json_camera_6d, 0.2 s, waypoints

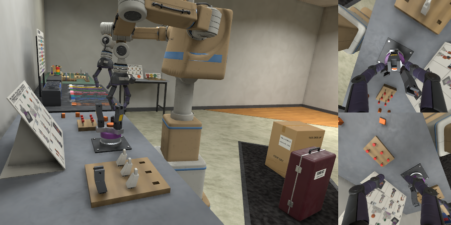R -359 -146 1215, -13 99 2, 96 13 -25, 47, tips 0 -32 146, 0 32 147. L -218 -27 978, -9 96 25, -58 15 -80, 45, tips 0 31 146, 0 -31 146. Base. Camera 422, 8 -97 -24
{"right": {"position": [-0.359, -0.146, 1.215], "rotation": [0.249, 0.014, 0.968, 0.959, 0.132, -0.249], "gripper": 0.047, "thumb": [0.000, -0.032, 0.146], "index": [0.000, 0.032, 0.147]}, "left": {"position": [-0.218, -0.027, 0.978], "rotation": [0.809, 0.217, -0.546, -0.580, 0.149, -0.801], "gripper": 0.045, "thumb": [0.000, 0.031, 0.146], "index": [0.000, -0.031, 0.146]}, "base": [0.000, 0.000, 0.000]}

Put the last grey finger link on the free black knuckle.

{"right": {"position": [-0.359, -0.146, 1.215], "rotation": [0.249, 0.015, 0.968, 0.959, 0.133, -0.249], "gripper": 0.047, "thumb": [0.000, -0.032, 0.146], "index": [0.000, 0.032, 0.147]}, "left": {"position": [-0.214, -0.052, 0.957], "rotation": [0.826, 0.199, -0.527, -0.558, 0.158, -0.814], "gripper": 0.046, "thumb": [0.000, 0.031, 0.146], "index": [0.000, -0.031, 0.146]}, "base": [0.000, 0.000, 0.000]}
